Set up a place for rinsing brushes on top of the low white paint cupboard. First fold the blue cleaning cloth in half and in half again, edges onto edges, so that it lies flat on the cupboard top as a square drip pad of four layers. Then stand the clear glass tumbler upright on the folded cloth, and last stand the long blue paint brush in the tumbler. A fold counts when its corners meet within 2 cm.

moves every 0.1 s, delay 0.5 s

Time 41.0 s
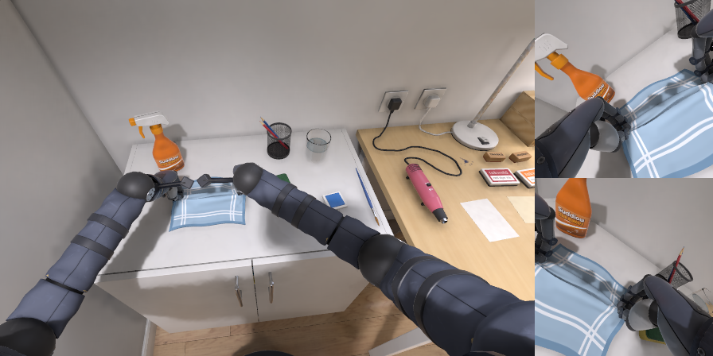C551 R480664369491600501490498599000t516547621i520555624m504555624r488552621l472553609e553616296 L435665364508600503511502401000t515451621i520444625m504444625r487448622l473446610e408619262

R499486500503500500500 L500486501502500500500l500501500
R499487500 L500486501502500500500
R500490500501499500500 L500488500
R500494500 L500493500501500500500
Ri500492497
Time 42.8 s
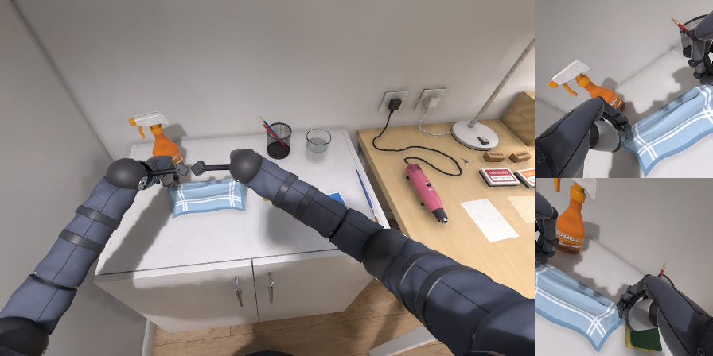C551 R479648371491599510490489599000t516547621i521555624m504555624r488551621l472553609e555613299 L435648367507599512511511401000t515452621i521445625m504444625r487449622l473447609e405618263

R500498501
hold
hold
hold
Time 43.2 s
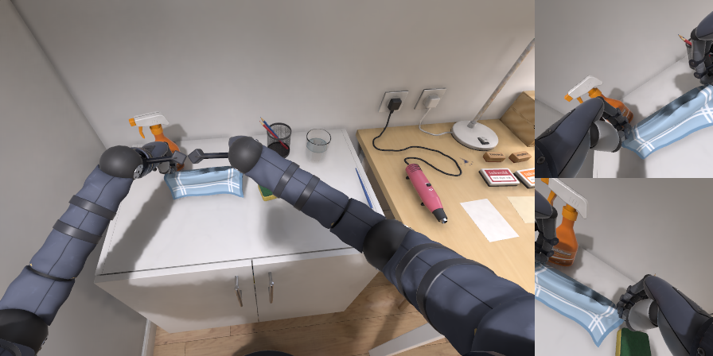C551 R479640375490598516490483598000t516547621i521554624m504555624r488551621l472553609e554611301 L434640370506598517511516402000t515452621i521445625m504444625r487449622l473447609e405616265

hold
hold
hold
hold
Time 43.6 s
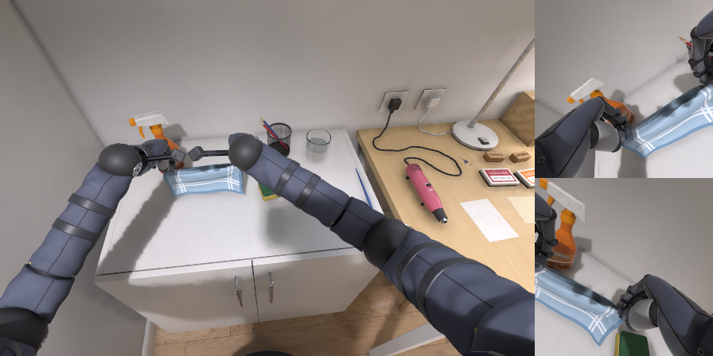C551 R479639376490598516490483598000t516547621i521554624m504555624r488551621l472553609e554611301 L434640371506598517511516402000t515452621i521445625m504444625r487449622l473447609e405616266

hold
hold
hold
hold
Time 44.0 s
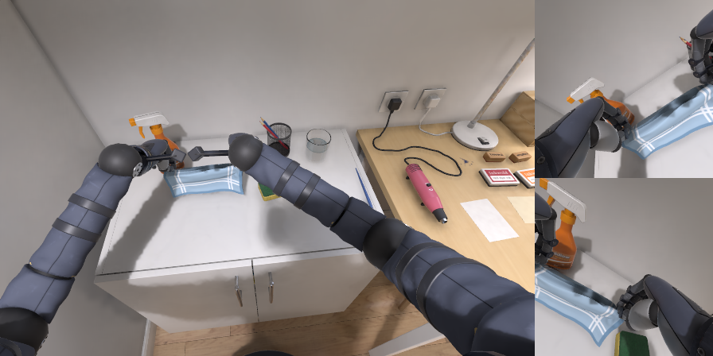C551 R479639376490598516490483598000t516547621i521554624m504555624r488551621l472553609e554611301 L434640371506598517511516402000t515452621i521445625m504444625r487449622l473447609e405616266

hold
hold
hold
hold
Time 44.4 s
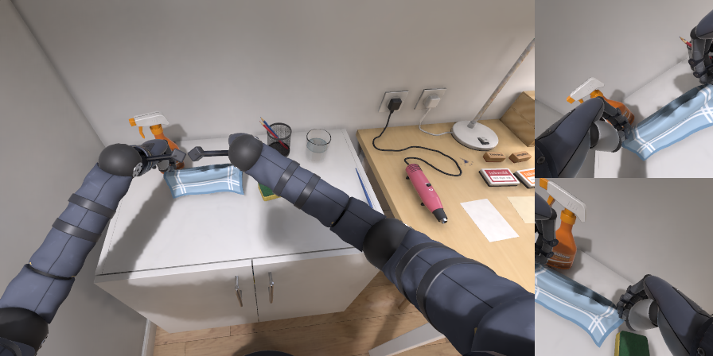C551 R479639376490598516490483598000t516547621i521554624m504555624r488551621l472553609e554611301 L434640371506598517511516402000t515452621i521445625m504444625r487449622l473447609e405616266

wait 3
R501508497502500500500 L501507498502501500500
R501516493504500500500 L501515495504501500500
R502521489505500500500 L501520489505500501500
R502520486505500500500 L502520486506500501500
R502516480505500501500 L502516481506500500500
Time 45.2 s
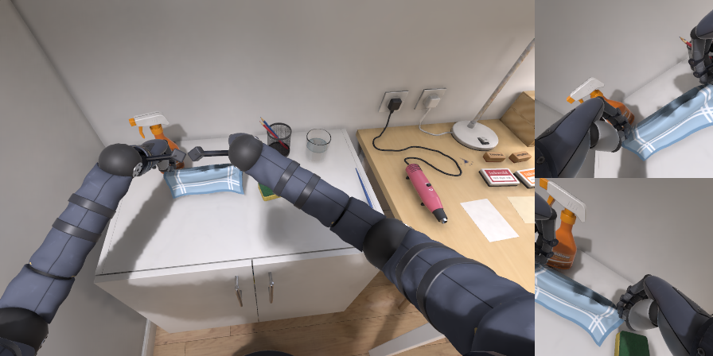C551 R479639376490598516490483598000t516547621i521554624m504555624r488551621l472553609e554611301 L434640371506598517511516402000t515452621i521445625m504444625r487449622l473447609e405616266

R502511476505500501500 L502511476505500500500
R503508473505500500500e513511485 L503508473505500501500
R503506473504500500500 L503506473505500501500
R503505473504500501500 L503505473504500500500e495504471
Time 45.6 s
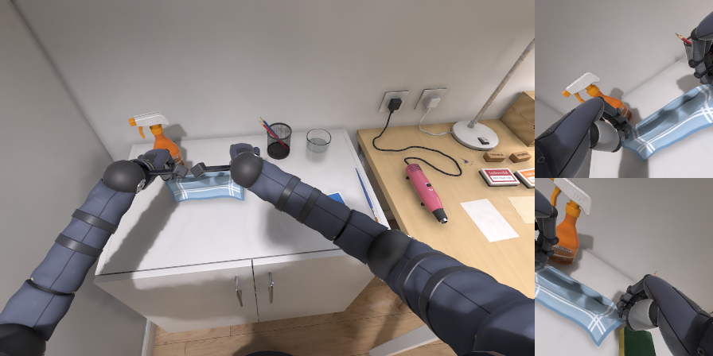C551 R480647372490597522490477597000t516547621i521554624m504555624r488551621l472553609e557616296 L435647367505597524510524403000t515452621i521445625m504444625r487449622l473447609e405620258

R503504474505500501500 L503504474504500500500e496502471
R503503477504500500500 L502503477504500501500e499502474
R502502482503500500500 L502502482503500501500
R501502490 L501502490
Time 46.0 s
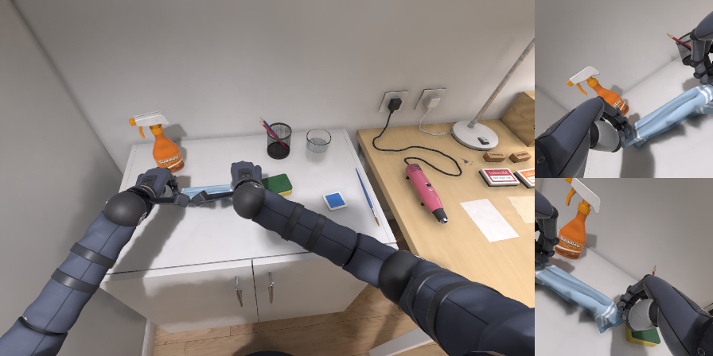C551 R481651361489595530490469595000t516547621i521555624m504555624r488551621l472553609e562621289 L436651356505595532510531406000t515452621i521445625m504444625r487449622l473447609e404624244

hold
hold
hold
hold
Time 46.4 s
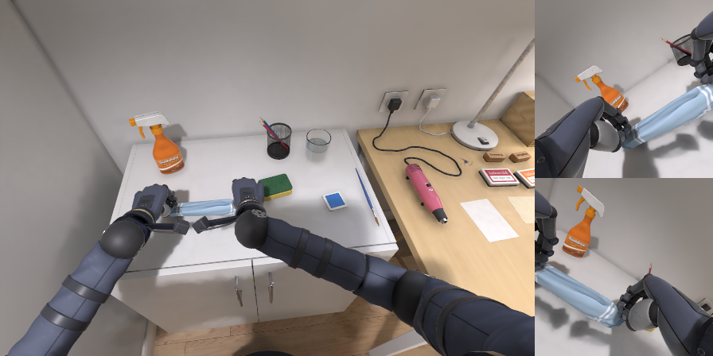C551 R482652351488593536490463592000t516547621i521554624m504555624r488551621l472553609e566625282 L437652346504593537510537408000t515452621i521445625m504444625r487449622l473447609e403625233

R500503496502500500500 L501503496502500500500
R501507492504500500500 L501508491504500500500
R501510488504500501500 L502510488505500500500
R501510487505500501500 L502510487505500500500
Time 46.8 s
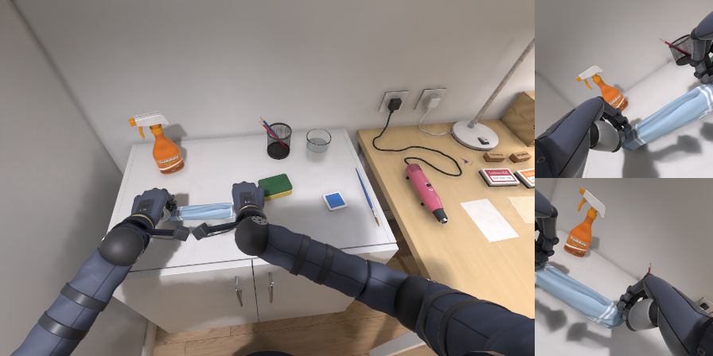C551 R482653350488593536490463592000t516547621i521554624m504555624r488551621l472553609e566625281 L437653345504593537510537408000t515451621i521445625m504444625r487449622l473447609e403625232

R501510488505500500500 L501511487505500500500
R501510489505500500500 L501511488505499501500
R501510489505500501500 L501510490505499501500
R501509491504500501500 L501508491504500500500
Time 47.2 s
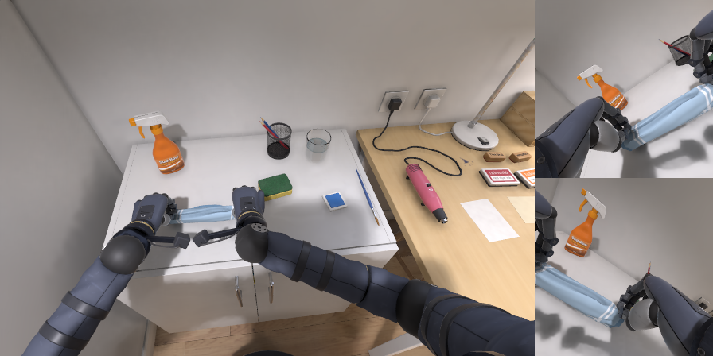C551 R482655348488591539490460591000t516547621i521554624m504555624r488551621l472553609e567626279 L438655343504591541510540409000t515451621i521445625m504444625r487449622l473447609e404626229

R501505494 L501505494
hold
hold
hold
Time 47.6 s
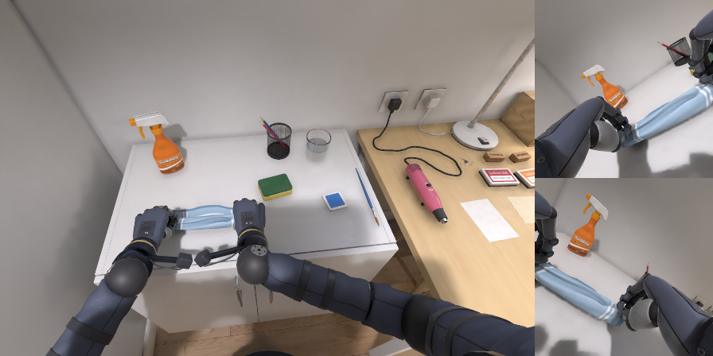C551 R483660343487587547491452587000t516547621i521555625m504555624r488551621l472553609e569629273 L438660338503587549510548413000t515452621i521445625m504444625r487449622l473447609e411628217

R500500500
R500500499 L500500499
R500503496502500500500 L500503496502500500500
R501507491504499500500 L500506492504500501500
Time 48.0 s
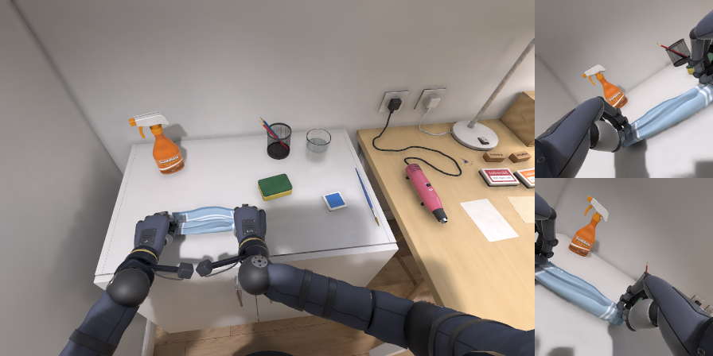C551 R483661341486587548491451587000t516547621i521555624m504555624r488551621l472553609e569629271 L438661336503587550510549414000t515452621i521445625m504444625r487449622l473447609e412628215

R502508488505499501500 L501507488505500501500
R502508488505500501500 L502508487505500501500
R501509488505500500500e502502494 L501508489505500501500
R501508490504500500500 L501507490504500500500
R501504495 L501505494502500500500
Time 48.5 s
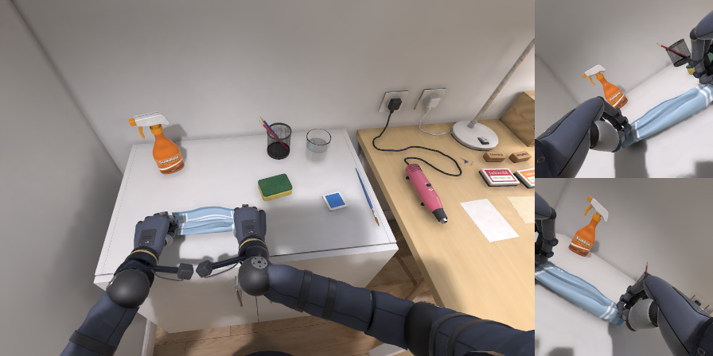C551 R483662340486586550491449586000t516547621i521555625m504555624r488551621l472553609e570630269 L438662335503586552510551415000t515452621i521445625m504444625r487449622l473447609e415629212

R500501498501500500500m500497499 L500502498
hold
Rt501508497
hold
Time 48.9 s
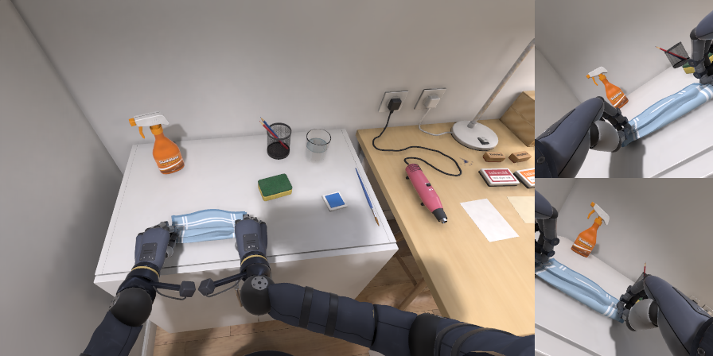C551 R483665335486582556491443581000t516547621i521555625m504555624r488551621l472553609e571631266 L439665330502582558509557419000t515452621i521445625m504444625r487449622l473447609e424629204

hold
R500499500 L500498500
R500498500t501503498i499495498m501499499r500502500l500502500 Lt501498499i499505498m500502499r500497500l499497500
R500498500t500493502i500502500m501503500r500507500l500506500 L500498500t500508502i499498499m500497500r500492500l500495500
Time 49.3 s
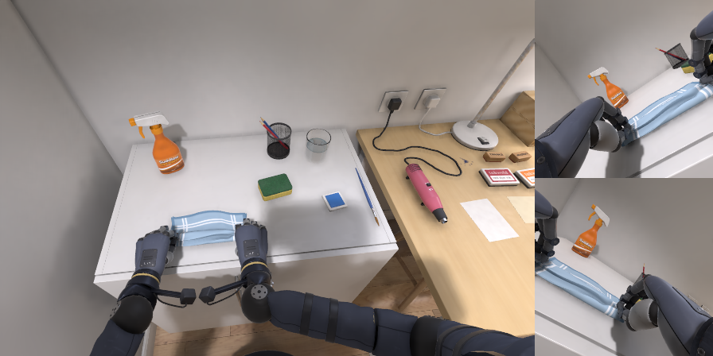C551 R484666334485581557491441581000t515547621i521555625m504555625r488551621l472553609e571631266 L439666329502581559509558419000t515451621i521445625m504444625r487449622l473447609e425629204

R501498500t500487503i500505501m500505501r500508500l500506500 L500498500t500514503i500495500m500496500r500492500l500495500
R501498500t500483503i500509501m500509501r500512500l500508500 L500497500t500519504i500491501m500491501r500492500l500492500
R500498500t500491502i500505501m500504501r500506500l500506500 Lt500511502i500495501m500495501r500495500l500494500
R500498500t500491501i500507500m500506500r500508500l500509500 L501498500t500509500i500493500m500493500r500492500l499490500
R500497499t500497500i500503500m500502500r500503500l501505500 L501497499t500503500i500497500m500498500r500495500l500494500
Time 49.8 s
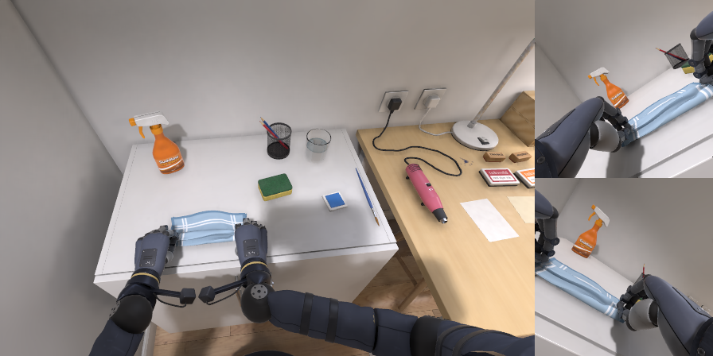C551 R484665334485581557491442581000t515545621i521555625m504556624r488554621l472556609e571631266 L439665329502581559509558419000t515453621i521444625m504444625r487446621l472445609e424629204

R501491494t500495500i500505500m500505500r500504500l501506500 L501492494t500504500i500495500m500496500r500494500l500494500
R501484488t500498500i500502500m500502500l500503500 L501487487t500504500i500496500m500497500l501496500
R500479486499496499500t500496500i500504500m500504500r500504500l500504500 L501484480m500496500r500497500l500496500e493491482
R499477487498492497500 L500485476500499501500e496490478
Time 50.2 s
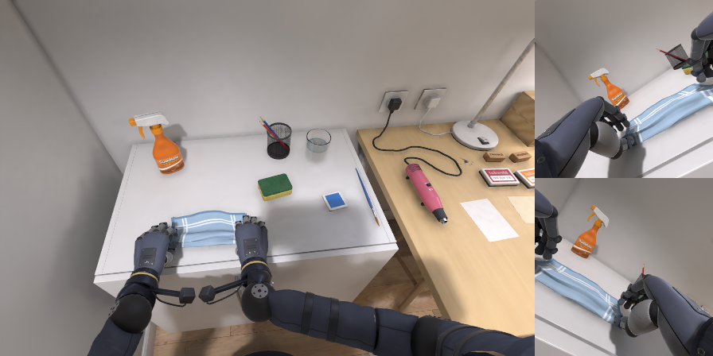C551 R484664334485581557491442581019t515530625i521563626m504564626r488564621l472565609e571631266 L439664329502581559509558419019t515470624i521436625m504436625r487437621l472436610e424629204

R497479493497486494500t500495500i500505500m500505500r500504500l500505500 L498491476499498501500r500499500
R495482500495481492500t500497500i500503500m500503500l500503500e519485526 L497497477499498501500
R493485504494478491500t500495500i500505500m500505500r500505500l500505500e519479535 L496501477499497502500
R491487506494476491500t500497500i500502500m500503500r500503500l500502500 L496504477499497502500
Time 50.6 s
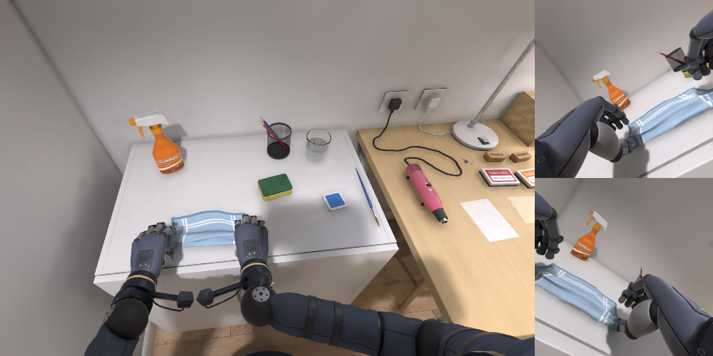C551 R484658330485581556489442581027t515526625i521568626m504568625r488569621l472571609e574631265 L439659324502581559509558419029t515475624i521431625m504431625r487431621l472429610e422627199

R489489507494475491500t500496500i500503500m500504500r500504500l500503500 L496505479499498501500
R488491508493474491500i500502500m500502500r500502500 L496506481500498501500
R486495509493474490500 L496506483500498501500
R484497511494475490500 L497507484499498501500
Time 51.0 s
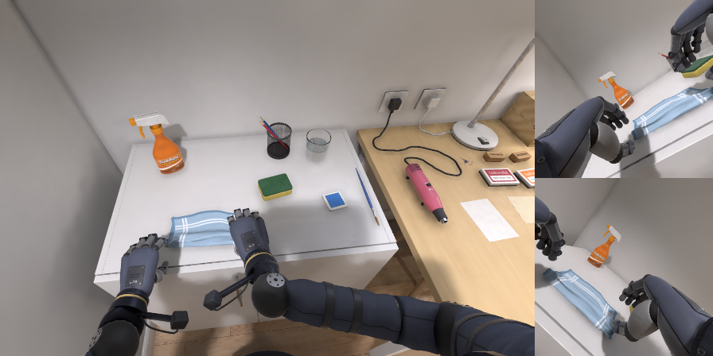C551 R482650328481587546461450578037t515521625i521573626m504573626r488574621l472576610e581625275 L438657313498582558511557419030t515476624i521430625m504430625r487430621l472428609e425622188

R483498511494475491500e490455547 L497506486499498501500
R482500511493475491500e484451546 L497506487499498501500
R482504511493476490500 L498506488
R483507511493476490500 L498505489500499501500
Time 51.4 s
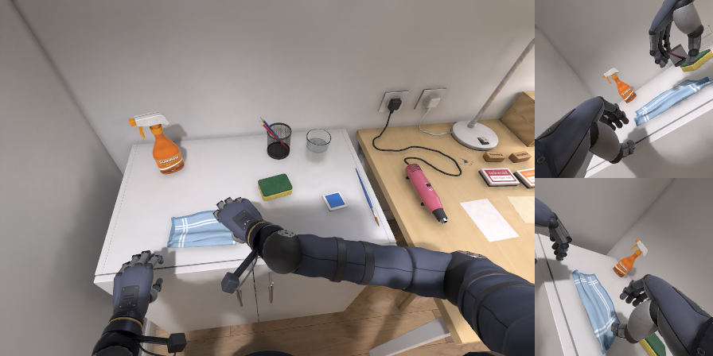C551 R476647331480593530428465560044t515517625i521576626m504577626r488577621l472579610e584612293 L436659305495582557512557419030t515476624i521430625m504430625r487430621l472428609e432619180

R483510512494477491500e464466524 L498504491500499501500
R483513513495478492500e461486512 L498504492
R484515510495480492500 L498503493499499500500
R487515507495483494500 L499502495
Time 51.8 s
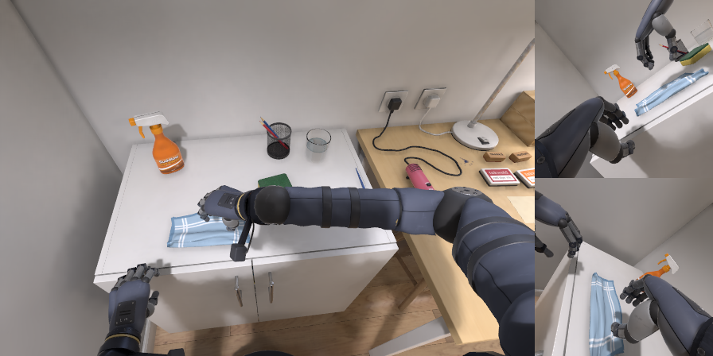C551 R469648335486598514407482531044t515517625i521576626m504577626r488577621l472579610e577592312 L435662299493583556513556418030t515476624i521430625m504430625r487430621l472428609e439616175

R491510503497489497500
L500500499500500501500
R500500500500499500500
hold
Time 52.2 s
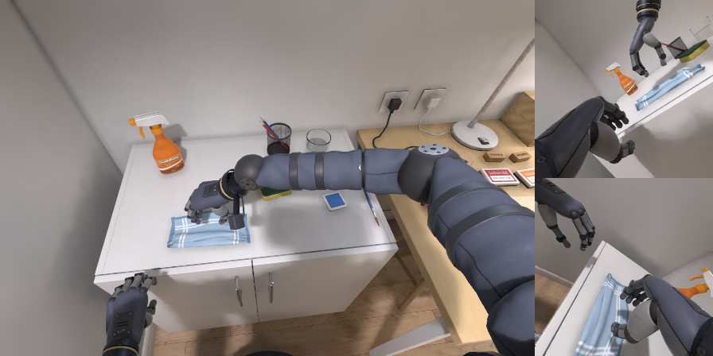C551 R462654339497600503400497499044t515517625i521576626m504577626r488577621l472579610e560583319 L434664295491583555514556418030t515476624i521430625m504430625r487430621l472428609e444614173

hold
R498510500501502500500
R496520501501503500500
R496520500500503500500
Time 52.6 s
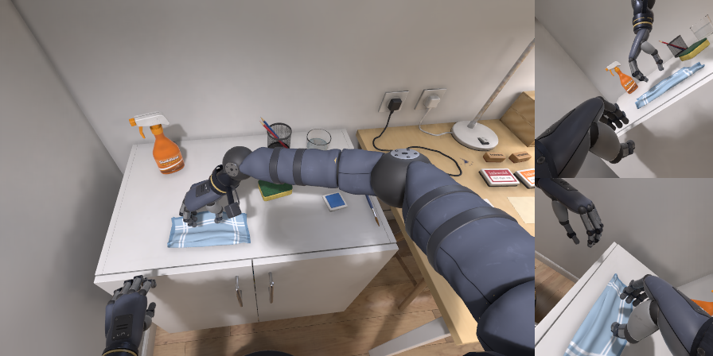C551 R460656340499600500401499489044t515517625i521576626m504577626r488577621l472579610e555586318 L434664294490583555514556418030t515476624i521430625m504430625r487430621l472428609e445614172

R498516500
R499514500
R500511500
R500506500
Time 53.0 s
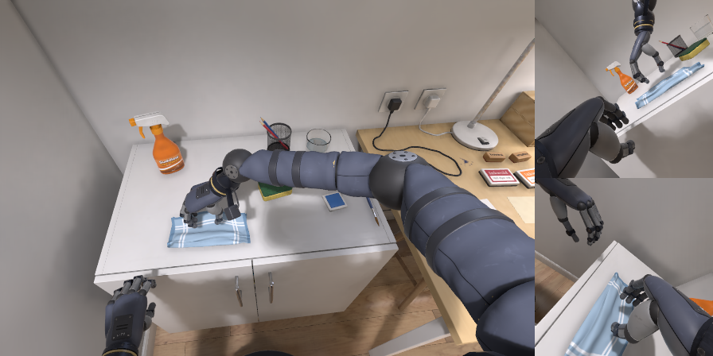C551 R459661340499600500400499491044t515517625i521576626m504577626r488577621l472579610e553588317 L434664294490583555514556418030t515476624i521430625m504430625r487430621l472428609e445614172

hold
R500500500
hold
hold
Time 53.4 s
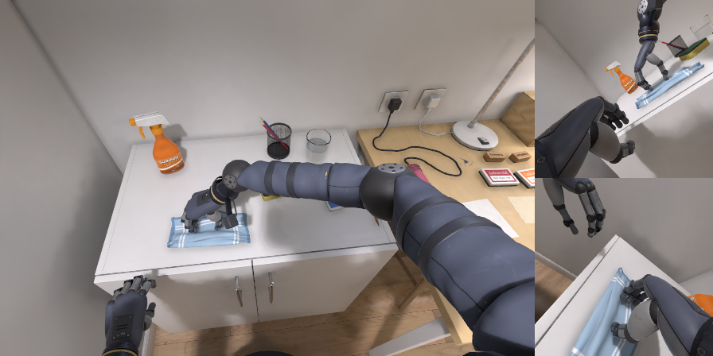C551 R459667340499600500400499493044t515517625i521576626m504577626r488577621l472579610e551592315 L434664294490583555514556418030t515476624i521430625m504430625r487430621l472428609e445614172

R500501500
R500503500
R500503500500501500500
R500502500
R500502500
R500502500
R500502500
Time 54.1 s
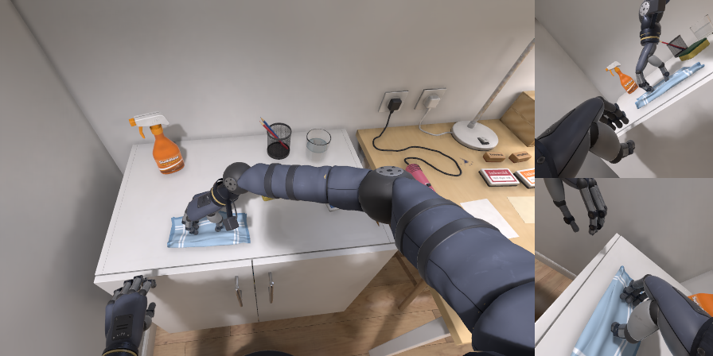C551 R459668340499600500400499493044t515517625i521576626m504577626r488577621l472579610e550592315 L434664294490583555514556418030t515476624i521430625m504430625r487430621l472428609e445614172

R500503500t500502500i500499500m500499500r500497500l500497500
R502503500t500507499i500496499m500498499r500493500l500494500
R503504500t501513498i500494499m500497499
R504504500t501518497i500491499m500495499
